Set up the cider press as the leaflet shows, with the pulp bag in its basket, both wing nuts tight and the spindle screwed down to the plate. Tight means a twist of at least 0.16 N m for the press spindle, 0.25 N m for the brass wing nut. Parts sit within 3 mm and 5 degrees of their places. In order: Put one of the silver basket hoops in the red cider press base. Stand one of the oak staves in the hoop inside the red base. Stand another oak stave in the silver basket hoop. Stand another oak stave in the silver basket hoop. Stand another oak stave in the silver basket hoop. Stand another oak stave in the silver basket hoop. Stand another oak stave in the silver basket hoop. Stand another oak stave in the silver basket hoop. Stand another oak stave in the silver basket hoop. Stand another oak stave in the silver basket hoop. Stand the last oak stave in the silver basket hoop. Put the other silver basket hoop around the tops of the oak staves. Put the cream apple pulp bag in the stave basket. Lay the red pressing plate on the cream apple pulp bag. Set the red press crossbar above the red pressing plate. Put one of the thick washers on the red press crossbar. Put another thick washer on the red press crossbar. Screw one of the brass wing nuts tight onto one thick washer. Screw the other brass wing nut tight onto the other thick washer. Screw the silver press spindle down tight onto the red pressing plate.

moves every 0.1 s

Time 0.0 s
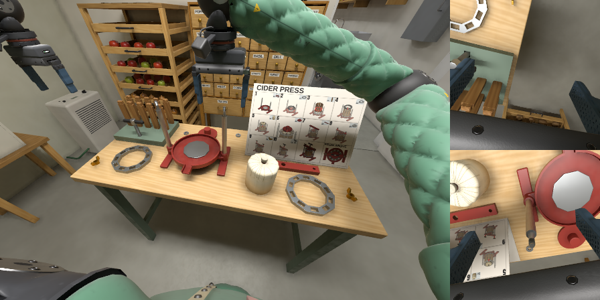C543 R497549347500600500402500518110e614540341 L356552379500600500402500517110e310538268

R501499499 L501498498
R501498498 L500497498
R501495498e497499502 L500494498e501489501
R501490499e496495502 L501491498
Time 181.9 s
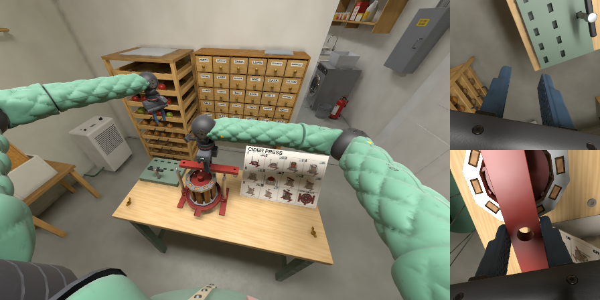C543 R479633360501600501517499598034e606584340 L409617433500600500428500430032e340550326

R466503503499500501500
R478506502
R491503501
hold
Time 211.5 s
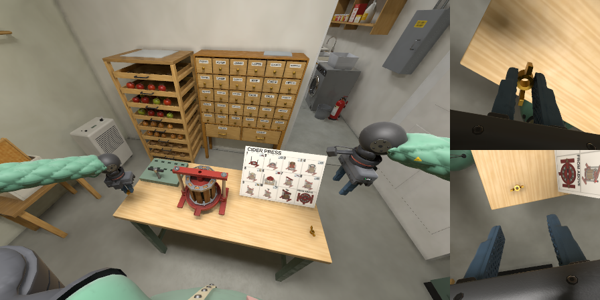C543 R603618326500600500517500599050e694564238 L373676358500600500598500518018e308561269

L541465507500485500500
L541467506500485500500
L543466506500484500500
L543467506500484500500
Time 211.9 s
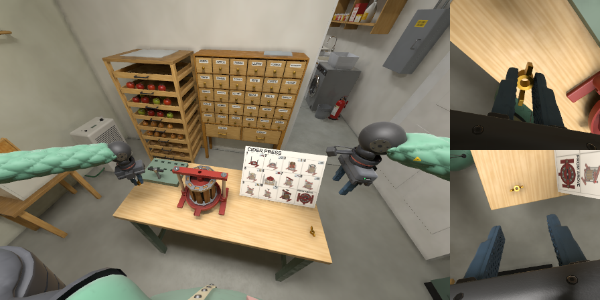C543 R603618325500600500517500599050e694563238 L393660361500600500591500542018e310561276

L544468507500484500500e511500536
L544470506500484500500e512497538
L545469507500483499500e516499540
L545470507500483500500
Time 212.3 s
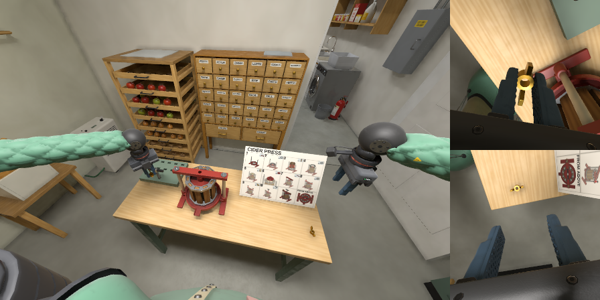C543 R603618325500600500517500599050e693563238 L412647365500600501577500563018e315561290

L544470506499483500500
L543471506500484500500
L542471506500485499500
L538474505500486499500e522496538
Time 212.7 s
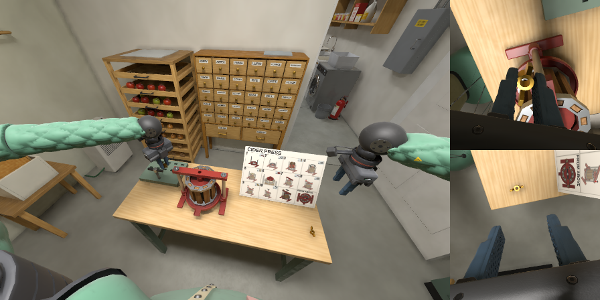C543 R602618325500600500517500599050e693563237 L430635367500600500560500580018e322560305

L529480504500489500500e518494531
L521485502500492500500
L511491500500495500500
hold
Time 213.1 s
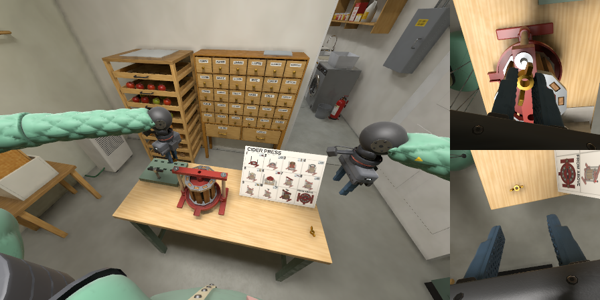C543 R602618325500600500517500599050e693563237 L439628369500600500549500587018e327558313

hold
L499499499
hold
hold
L499499499
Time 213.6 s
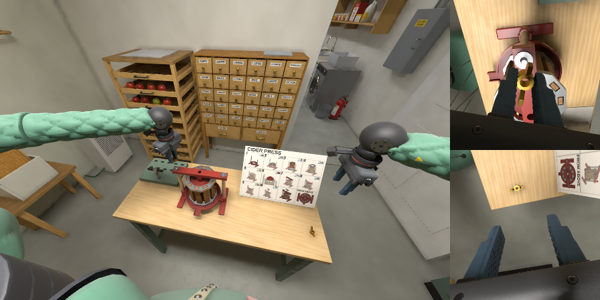C543 R602618325500600500517500599050e693563237 L440628369500600500549500587018e327558314

hold
L499499499
hold
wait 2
L500503498
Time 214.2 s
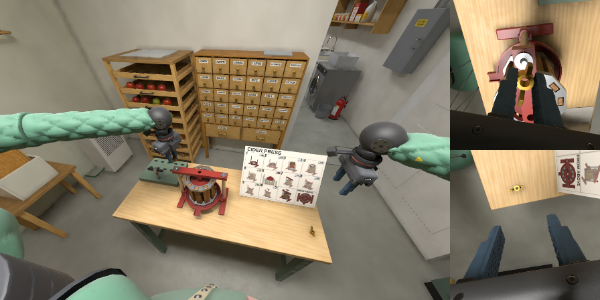C543 R602618325500600500517500599050e693563237 L439629369500600500549500587018e327558313

L501506498
L501507498
L500508499
L499508499
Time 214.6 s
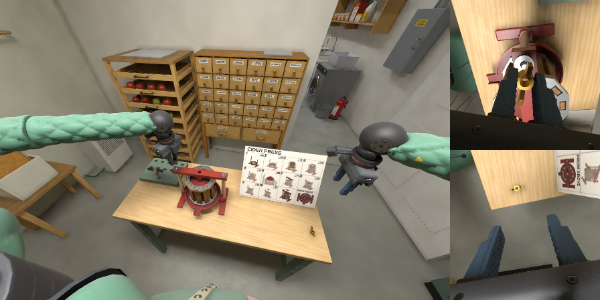C543 R602618325500600500517500599050e693563237 L440632369500600500549500587018e327559314

L500507499
L500507499
L500507499
L499507499
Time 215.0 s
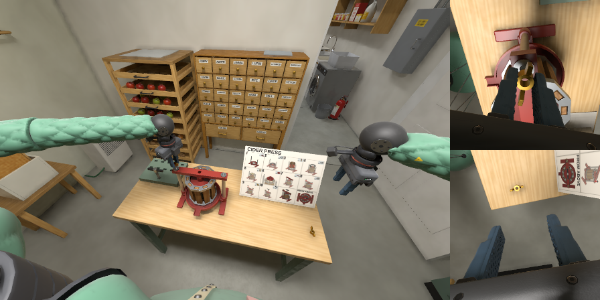C543 R602618325500600500517500599050e693563237 L440636369500600500549500587018e327561314

L500508498
L500508498
L500507499
hold
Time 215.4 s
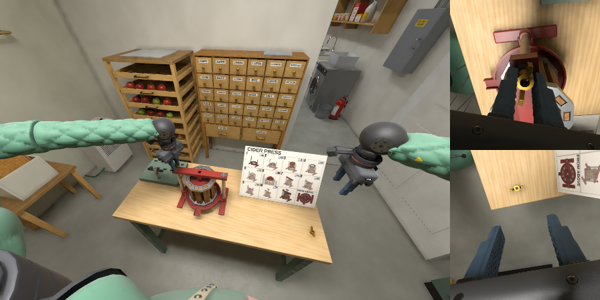C543 R602618325500600500517500599050e693563237 L440640369500600500549500587018e328562314

L499500499500504500500
L499500499500523500500
L499500500500543500500e503497505
L499500500500553500500
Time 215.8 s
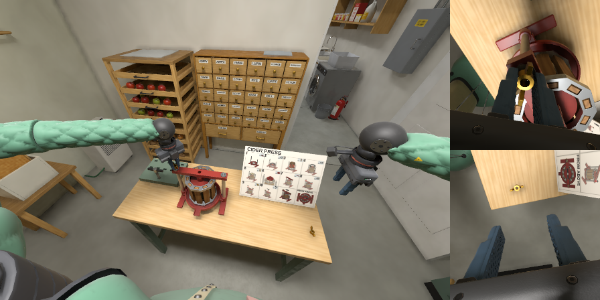C543 R602618325500600500517500599050e693563237 L440640369500600500581500559018e328562315

L499500500500556500500
L499500500500555500500e503497505
L500500500500556500500
L500500500500556500500
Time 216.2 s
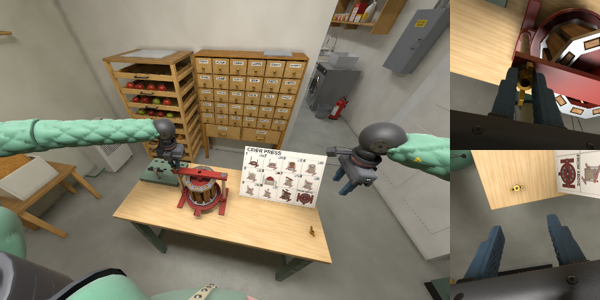C543 R602618325500600500517500599050e693563237 L440640369500600500598500481018e328561315

L500500500500551500500
L499500500500533500500
hold
hold
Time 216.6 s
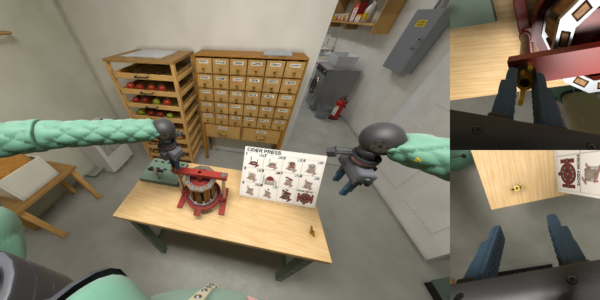C543 R602618325500600500517500599050e693563237 L440640369500600500584500445018e328561315

hold
L499500500500500500530
hold
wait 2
L500499499
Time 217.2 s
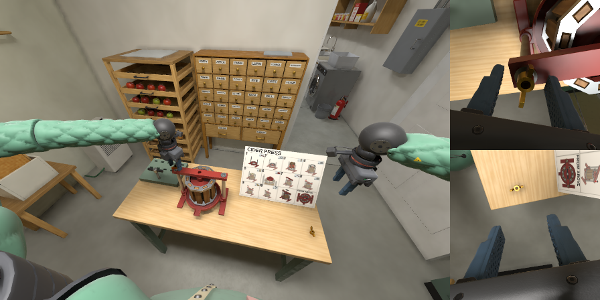C543 R602618325500600500517500599050e693563237 L440641369500600500584500445048e328561315

hold
L498498497
L491497494
L485496491
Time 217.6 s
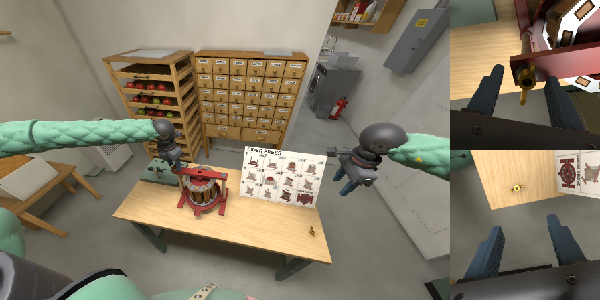C543 R602618325500600500517500599050e693563237 L438640368500600500584500445048e327561313

L484497490500495500500
L485498492500490500500
L483499499500488500500
L480499504500487500500e494498490
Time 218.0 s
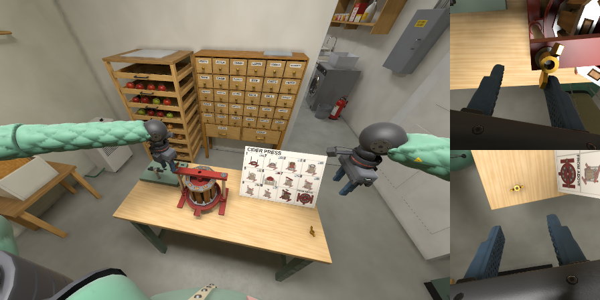C543 R602618325500600500517500599050e693563237 L432640366500600500589500455048e323561307

L484499507500487500500e497498495
L491499509500487500500e500497502
L499499517500487500500
L505499524501488500500
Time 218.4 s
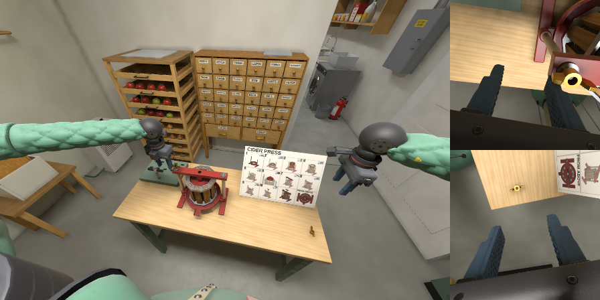C543 R602618325500600500517500599050e693563237 L427640371500600500596500474048e322559306

L508499520501487500500
L510499509500487500500
L515498500500487500500
L520498495501487500500
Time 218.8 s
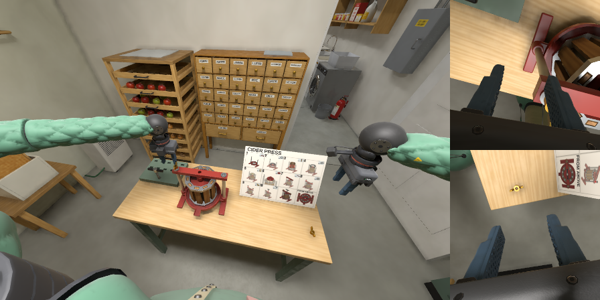C543 R602618325500600500517500599050e693563237 L432640376500600499600500492047e326560311

L518498491501488500500
L513498486500488500500
L509499476500487500500
L506499468500487500500
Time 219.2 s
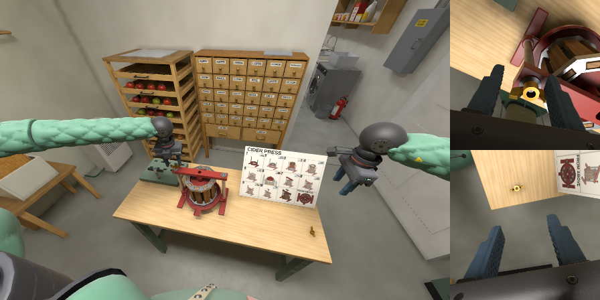C543 R602618325500600500517500599050e693563237 L437640372500600500600500509047e327561313

L501499471500488500500
L495499479500488500500
L488499485500487499500
L482499489499487499500e492498485
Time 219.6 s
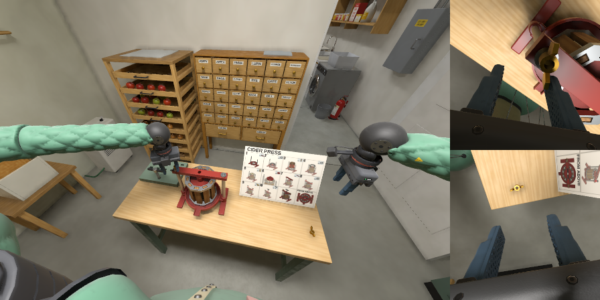C543 R602618325500600500517500599050e693563237 L436640361500600501595500530048e323562308

L483499494499488500500e494498489
L487499500500488500500e496498494
L486500511500487500500
L486499521500487500500
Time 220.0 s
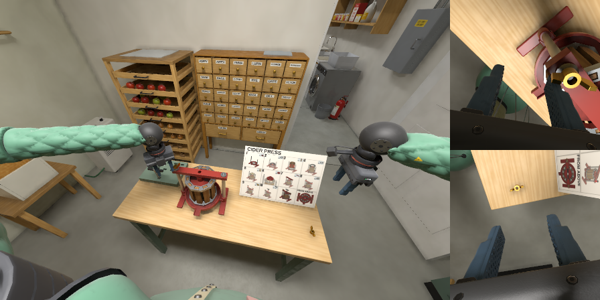C543 R602618325500600500517500599050e693563237 L430640362500600500588500547048e320560303

L492498520500488500500
L500499514500488500500
L510499511500487500500
L516499510501487501500
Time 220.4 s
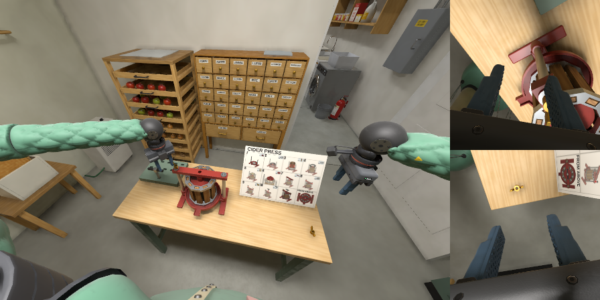C543 R603618325500600500517500599050e693563237 L429640369501600499578500563047e322560306

L518499505501487501500
L517499498500488500500
L521498488500488500500
L525498480500488500500
